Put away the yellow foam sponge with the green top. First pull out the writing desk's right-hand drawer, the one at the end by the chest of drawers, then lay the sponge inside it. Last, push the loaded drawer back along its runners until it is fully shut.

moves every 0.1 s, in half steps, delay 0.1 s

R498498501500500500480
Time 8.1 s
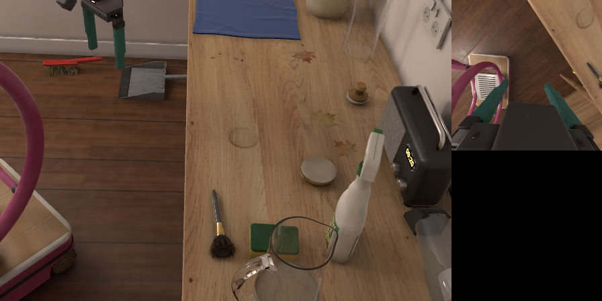C544 R452668485499600500573501432080e404520498

R500506491501502497500
R504520476504504494500
R509534463504506489500
R515542456505508487500
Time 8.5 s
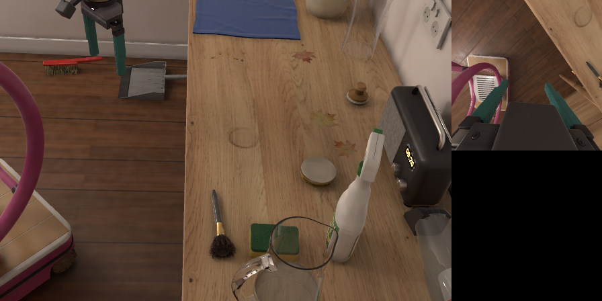C544 R454672480503600502572499430066e407523492

R518548449507510486500
R520550440508512483500
R523554436509514481500
R527558435508514479500
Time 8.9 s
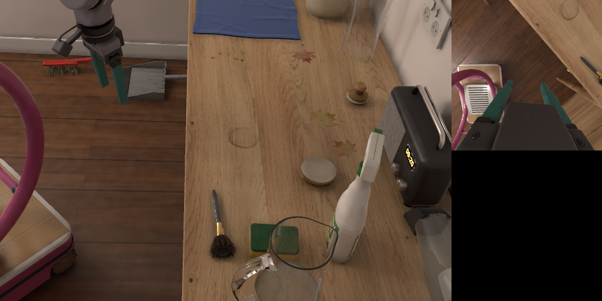C544 R458684468515599507565496424060e410532473

R529564435510516478500
R533564434509516476500
R531564435511516475500
R530564437511518475500
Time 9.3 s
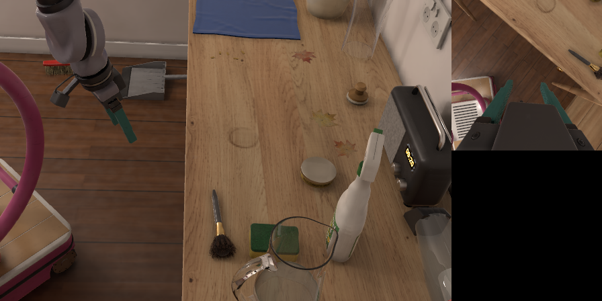C544 R465698455531595511555492417060e407548445

R530562437511518473500
R533560443511518473500
R532556445511518473500
R531554453511518473500
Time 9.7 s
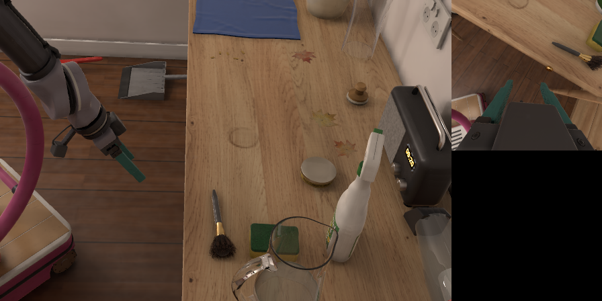C544 R472711442549586513542490410060e394572420

R526552457510518473500
R527548463510518473500
R528544469511518475500
R526542475511516475500
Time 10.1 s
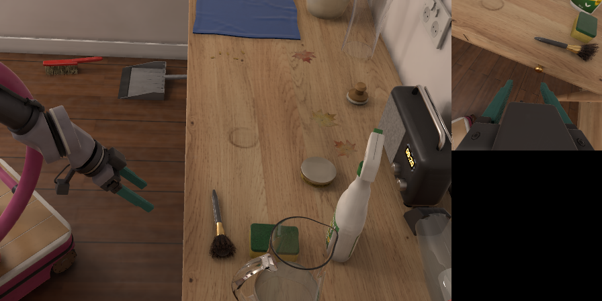C544 R477721434563576512529491405060e382593409

R526536479511516475500
R522532481509516476500
R521526484508514479500
R519522489509512481500e441614506
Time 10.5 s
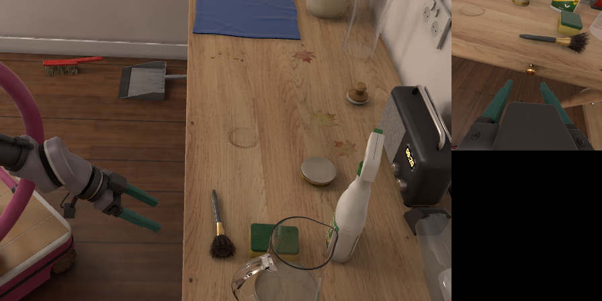C544 R483730429577563508515494401060e364625403

R518518492507512481500e448606511
R515514495508512483500e457594516
R513510499507510486500e465578519
R508508498504508489500e471566518
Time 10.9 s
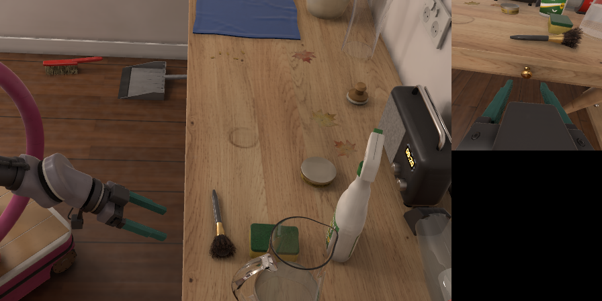C544 R487733427584554505508498400060e357641405

R504504500503506492500e482544513
Re492520506
R500498500
hold
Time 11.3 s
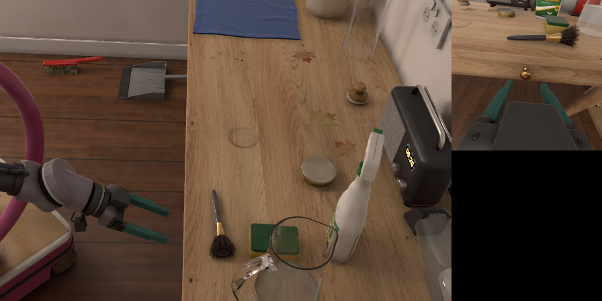C544 R488734427586550503504500400060e352650408

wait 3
R496496500
hold
R498496501
hold
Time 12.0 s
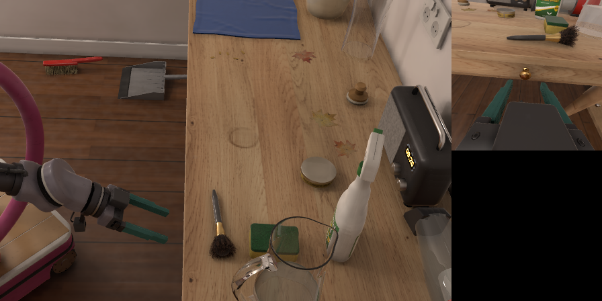C544 R487734427586550503504500400060e352650408

hold
R504500500
R512504501
R517508503
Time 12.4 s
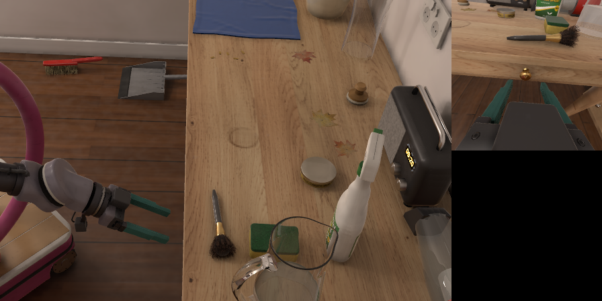C544 R489735427586550504504500400060e354651408

R521510503
R525512506
R527514505
R528514503
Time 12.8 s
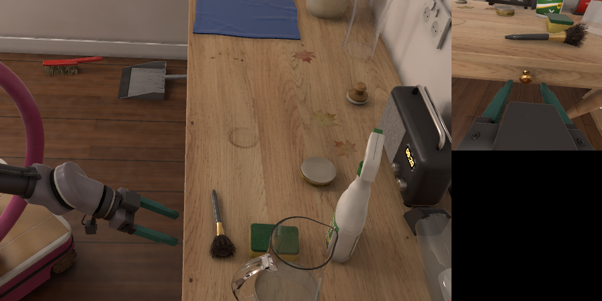C544 R494738428586550504504500400060e359654409

R527514501
R524514504
R522512505
R519508502
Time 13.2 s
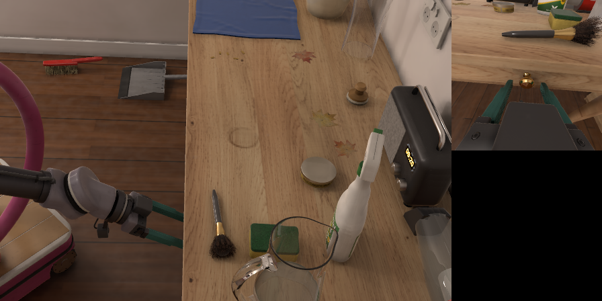C544 R500741429586550504504500400060e364657411

R514506502
hold
hold
R498498501
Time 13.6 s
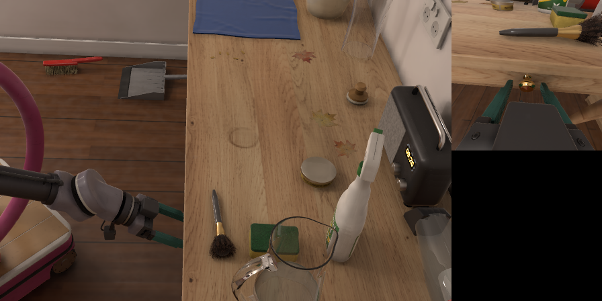C544 R502743429586550503504500400060e366658412

hold
R498498501500500500460
R498496501500500500460
R498496501500500500460
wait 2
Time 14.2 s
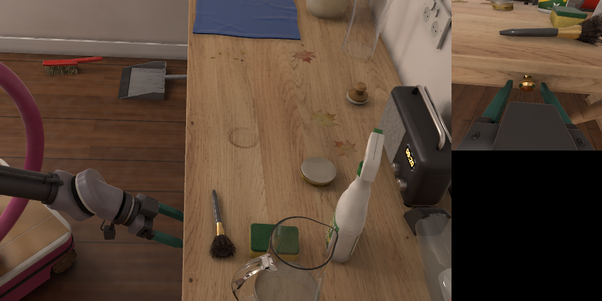C544 R502743429586550504504500400049e366658412

R498498501500500500466
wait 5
R496498502
R492498502
R485498500
R478498501
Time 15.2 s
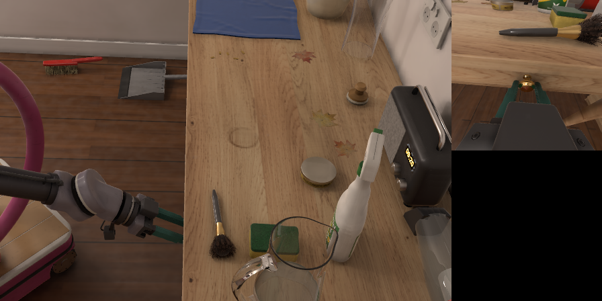C544 R502743429586550503504500400034e366658412

R470498501
R467498500
R465498501
R465498501
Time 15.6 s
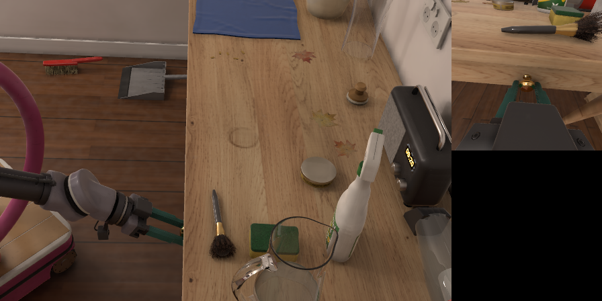C544 R498743429587550503504500400034e363658412

R462498500
R461498501
R458498500
R458498500
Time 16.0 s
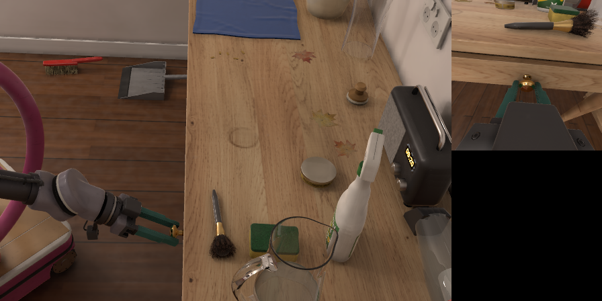C544 R491743428587550503504499400034e356658411

R458498500
R456498501
R456498501
R453498500
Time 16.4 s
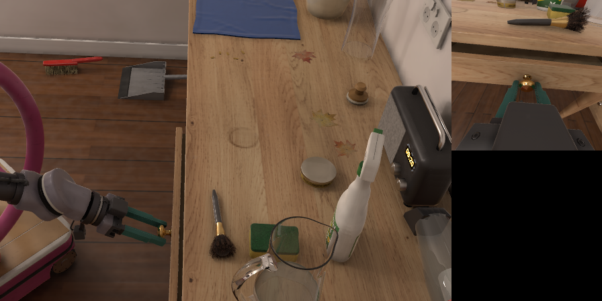C544 R484742428587550503504499400034e349658411

R453498500
R453498500
R453498500
R453498500
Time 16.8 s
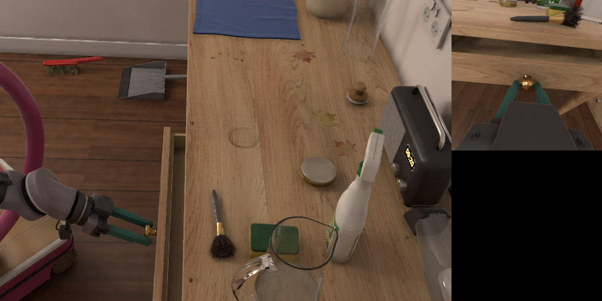C544 R477742428587550503504499400034e341658411

R453498500
R453498500
R453498500
R453498500
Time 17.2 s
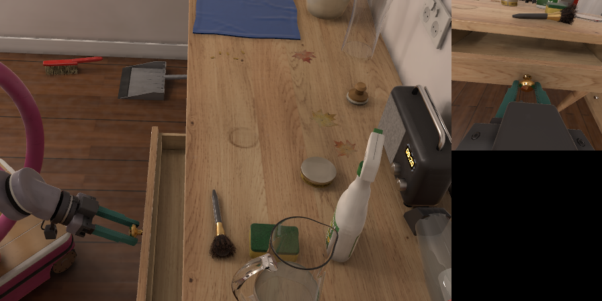C544 R469742428587550503504499400034e333658412

R456498501
R456498501
R458498500
R458498500
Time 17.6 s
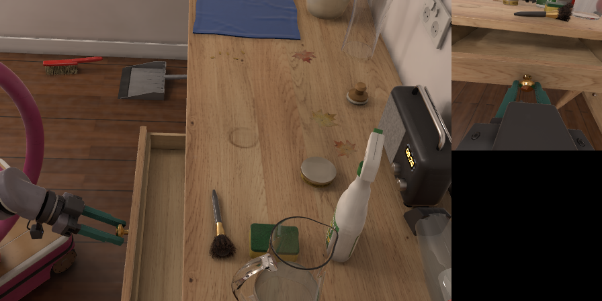C544 R463742427587550503504499400034e328658413

R461498501
R462498500
R465498501
R465498501
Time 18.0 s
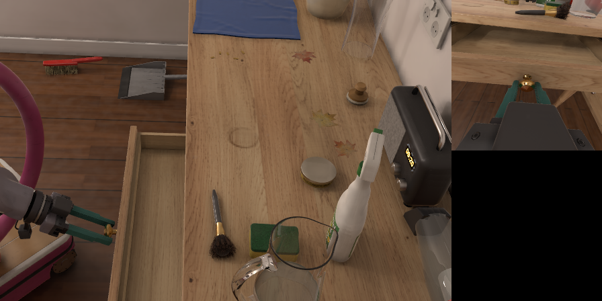C544 R456742427587550503504499400034e321657415

R465498501e477488502
R470498501
R472498502e486486498
R476498500
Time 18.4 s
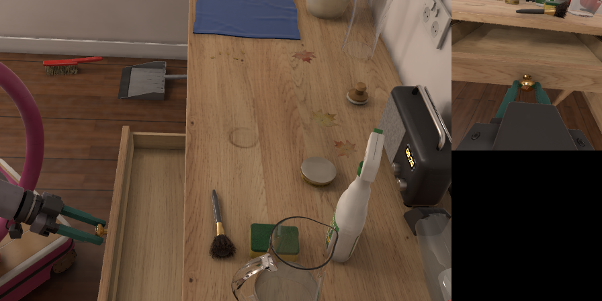C544 R453742427587550503504499400034e317657416

R478498501
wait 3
R498498501500500500500
hold
hold
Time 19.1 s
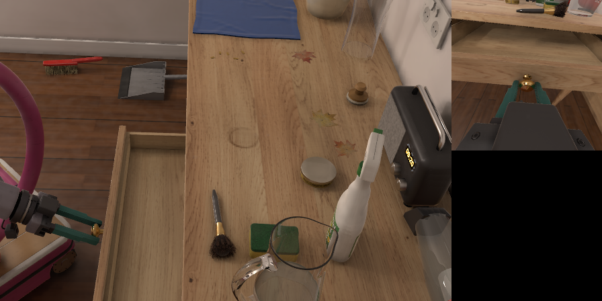C544 R451742427587550503504499400034e316656416

hold
R498498501500500500540
R498498501500500500540
R498498501500500500540
R498498501500500500540
R498498501500500500531
hold
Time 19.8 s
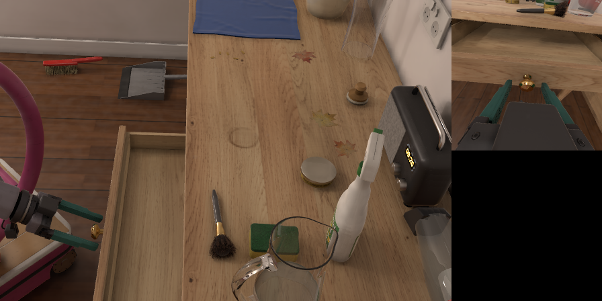C544 R451743427587550503504499400074e316656416

hold
hold
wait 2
R491490500
R485482500
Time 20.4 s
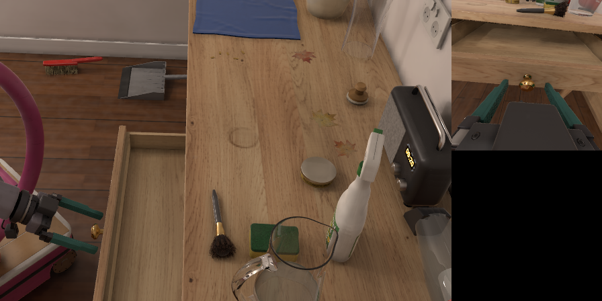C544 R451742427587550503504499400080e315655416

R484478499
R487474500
R490468498501500502500
R492464497
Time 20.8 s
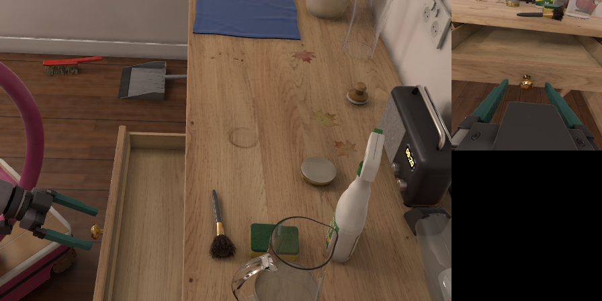C544 R448738427586550503504500400080e314649414

R496462497500500504500
R498460496499500507500
R505456496500500509500
R508454494501500511500
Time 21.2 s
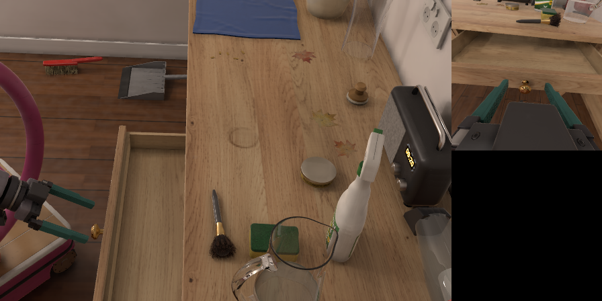C544 R447730426584554503504500400080e319635408

R514454491499502512500
R518452492499502512500
R526450490501500511500
R533450489501500511500
